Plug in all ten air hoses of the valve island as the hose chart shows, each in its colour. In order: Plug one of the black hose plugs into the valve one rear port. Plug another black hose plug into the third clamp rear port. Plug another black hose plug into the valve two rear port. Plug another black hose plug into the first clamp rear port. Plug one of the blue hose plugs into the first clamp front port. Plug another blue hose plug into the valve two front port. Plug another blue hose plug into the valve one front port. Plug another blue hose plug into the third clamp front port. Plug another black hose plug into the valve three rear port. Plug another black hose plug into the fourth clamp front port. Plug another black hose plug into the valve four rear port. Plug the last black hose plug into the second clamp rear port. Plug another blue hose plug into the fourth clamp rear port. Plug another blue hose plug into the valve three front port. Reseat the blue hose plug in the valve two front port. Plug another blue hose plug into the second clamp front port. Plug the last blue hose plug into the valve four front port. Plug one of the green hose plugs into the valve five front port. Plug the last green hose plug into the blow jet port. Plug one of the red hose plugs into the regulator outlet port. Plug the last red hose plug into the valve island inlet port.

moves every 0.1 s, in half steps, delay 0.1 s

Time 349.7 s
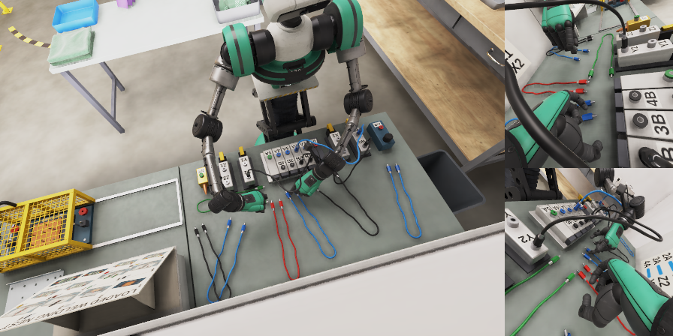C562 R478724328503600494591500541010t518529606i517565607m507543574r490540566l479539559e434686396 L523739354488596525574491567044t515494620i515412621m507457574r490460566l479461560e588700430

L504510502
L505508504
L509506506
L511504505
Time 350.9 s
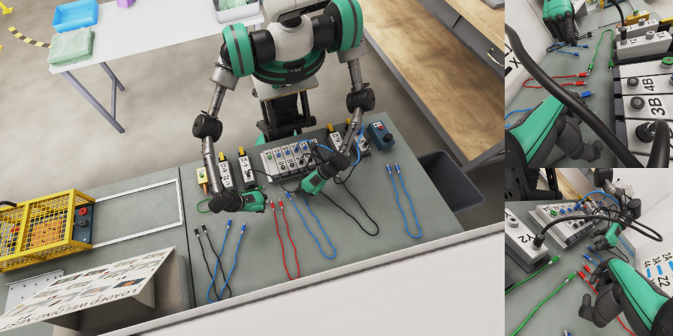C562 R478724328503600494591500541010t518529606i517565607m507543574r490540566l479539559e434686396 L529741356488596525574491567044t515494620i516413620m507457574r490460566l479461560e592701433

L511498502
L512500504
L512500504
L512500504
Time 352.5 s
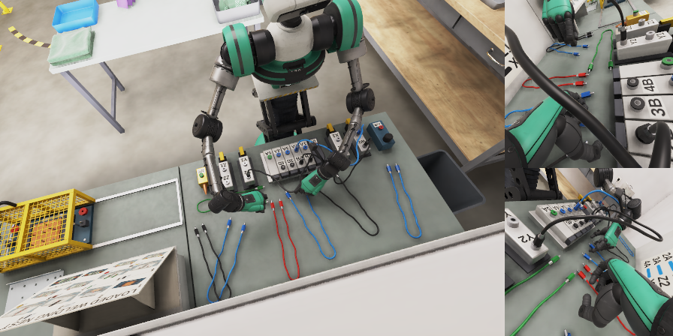C562 R478724328503600494591500541010t518529606i517565607m507543574r490540566l479539559e434686396 L528741356488596525574491567044t515494620i515413621m507457574r490460566l479461560e590701432

hold
L500500500
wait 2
L496498498499506503500t500496494i501505491
L494496495499512503500t501489486i502510486
L493496490499520506500t501488487i502510487
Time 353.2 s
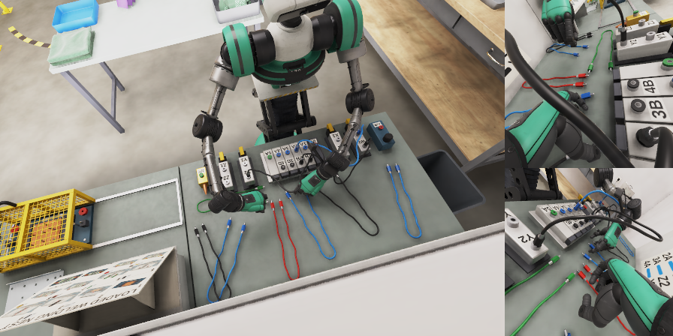C562 R478724328503600494591500541010t518529606i517565607m507543574r490540566l479539559e434686396 L527741356488596525574492566042t515493619i515415620m507457574r490460566l479461560e590701432

L492494489497526507500t501490492i501510494
L493494486497528507500t501492498i501510499
L491494487497528507500t501493500i500505500
L492496489499524506500t500496499i500503499m500500499r500499499l500500499
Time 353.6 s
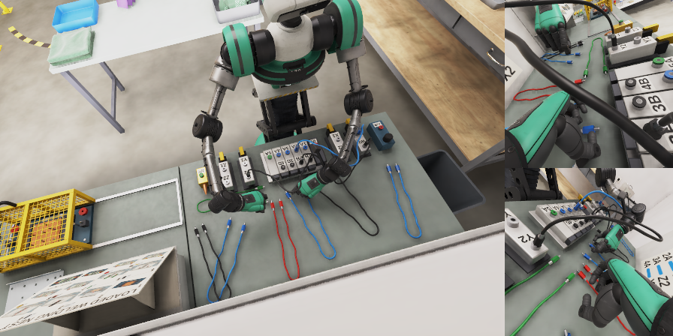C562 R478724328503600494591500541010t518529606i517565607m507543574r490540566l479539559e434686396 L525740353489596526586496551020t517478607i517430608m507457574r490460566l479461560e585697426

L493496490499520506500t499503500i500502500m499500500r500499500l500499500
L495498493501516504500t500501500i501504500
L497498495499510503500t500498500
Lt501496500i500502500
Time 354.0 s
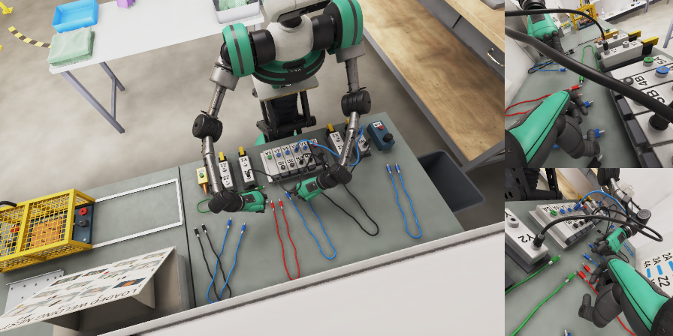C562 R478724328503600494591500541010t518529606i517565607m507543574r490540566l479539559e434686396 L524739351489595528592499539017t517477607i518433608m506457574r490459566l479460560e582693422

L500498500498502501500t501495500r500501500l500501500
Lt501495498i501506498m501500499r500500499l500500499
L500500500500500500500t500499500i500501500m501500500r500501500l500501500
L500500500t500499499i500502499
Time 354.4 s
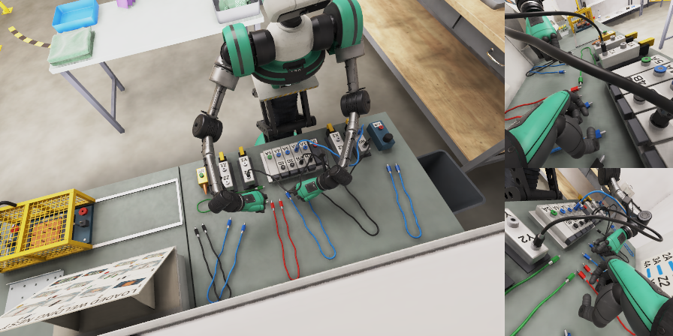C562 R478724328503600494591500541010t518529606i517565607m507543574r490540566l479539559e434686396 L524739351488596527593501538010t518471606i518437607m506457574r490460566l479461559e582693422

Lt500501501i499497501m500500501
hold
hold
L499500498499500503500
L498502497497500507500
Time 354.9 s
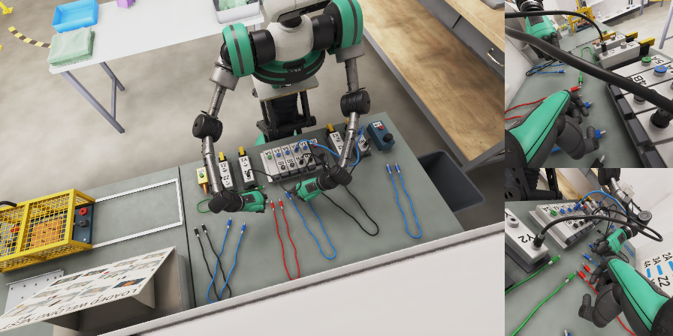C562 R478724328503600494591500541010t518529606i517565607m507543574r490540566l479539559e434686396 L524739351489596527592500538011t518472606i517435608m506457574r490460566l479461560e581693422

L498504497496500508500
L499508498496500508500
L499508498
L500510500498500504500
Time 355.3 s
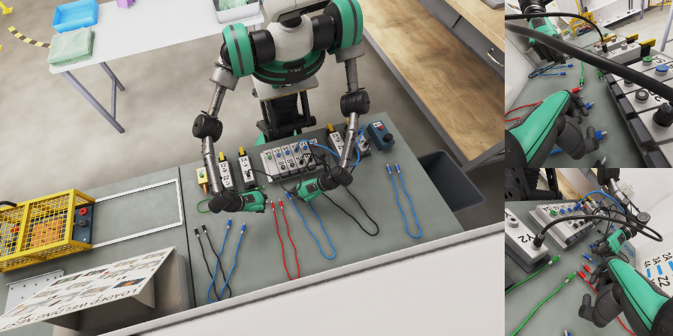C562 R478724328503600494591500541010t518529606i517565607m507543574r490540566l479539559e434686396 L523740350484595525592506538011t518472606i517435608m506457574r490460566l479461560e581694423

L500508500
L501508502
L500506500
hold
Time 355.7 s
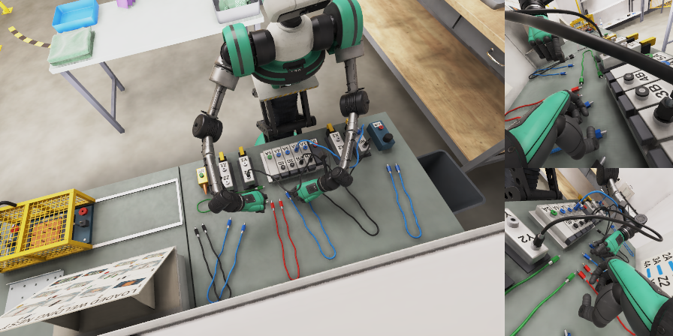C562 R478724328503600494591500541010t518529606i517565607m507543574r490540566l479539559e434686396 L523742350483595524592507538011t518472606i517435608m506457574r490460566l479461560e581695424

L500500500
hold
hold
hold
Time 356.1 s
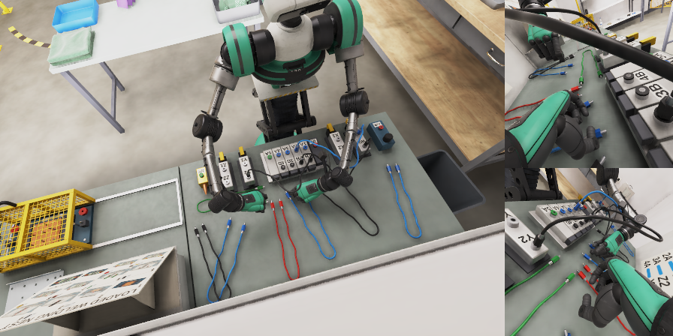C562 R478724328503600494591500541010t518529606i517565607m507543574r490540566l479539559e434686396 L523742350483595524592507538011t518471606i517435608m506457574r490460566l479461560e581695424

hold
hold
Lt499501501
L497500499
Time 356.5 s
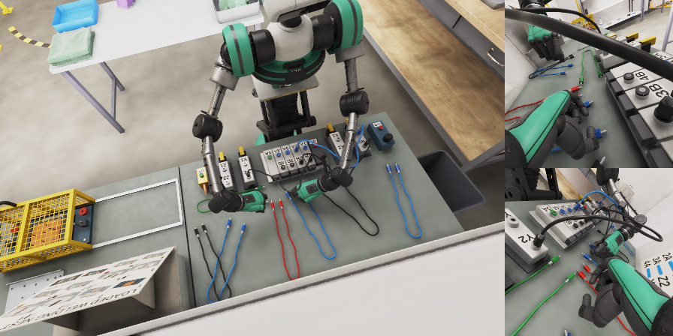C562 R478724328503600494591500541010t518529606i517565607m507543574r490540566l479539559e434686396 L523742350483595524592507538011t518471606i517435608m506457574r490460566l479461560e581695424

L492500498
L486500497
L482502495
L482500495503500501500
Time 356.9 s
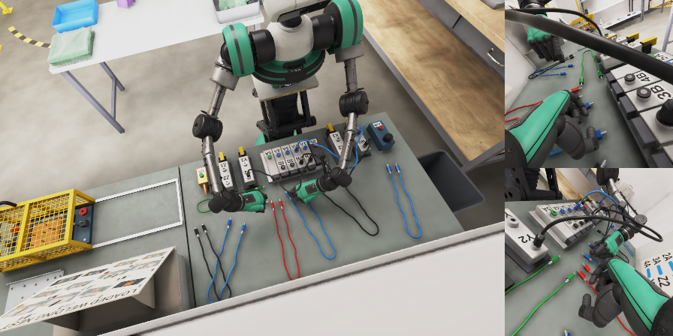C562 R478724328503600494591500541010t518529606i517565607m507543574r490540566l479539559e434686396 L522742350483595524592507538012t517472607i517435608m506457574r490460566l479461560e579694423

L485500496
L489498498t500500499
L493500500
L497500499
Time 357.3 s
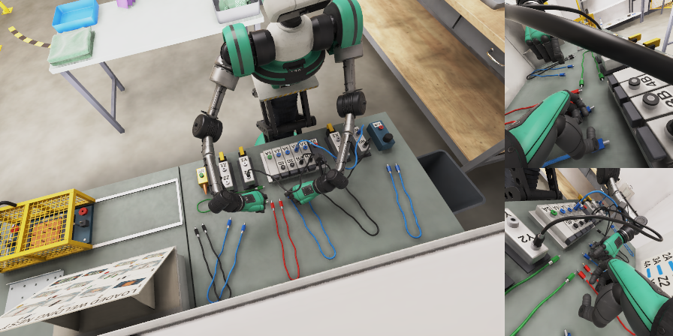C562 R478724328503600494591500541010t518529606i517565607m507543574r490540566l479539559e434686396 L519742349483595525592507538012t517472607i517435608m506457574r490460566l479461560e577693421

hold
hold
hold
L501480502t500505500i500495500e514496500
